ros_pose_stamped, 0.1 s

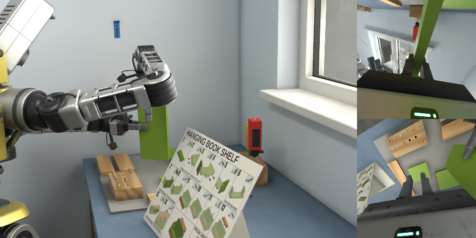R 377 -330 251, 0 0 -100, 86 52 0, 22. L 519 -237 183, 14 -99 0, 99 14 10, 18. Base. Camera -1061 -1140 613, 88 43 -22, 43 -90 -3
right_pose: {position: {x: 0.3768, y: -0.3301, z: 0.2514}, orientation: {x: -0.491, y: -0.871, z: 0.002, w: 0.000}}
right_gripper: {position: 0.0220}
left_pose: {position: {x: 0.5188, y: -0.2373, z: 0.1831}, orientation: {x: 0.490, y: 0.512, z: -0.435, w: 0.555}}
left_gripper: {position: 0.0177}
base: {forward: 0.0000, left: 0.0000, turn_left: 0.000}

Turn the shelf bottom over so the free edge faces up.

right_pose: {position: {x: 0.3401, y: -0.3469, z: 0.2314}, orientation: {x: -0.611, y: -0.792, z: 0.002, w: 0.001}}
left_pose: {position: {x: 0.5184, y: -0.2373, z: 0.1882}, orientation: {x: 0.545, y: 0.457, z: -0.347, w: 0.611}}
left_gripper: {position: 0.0000}
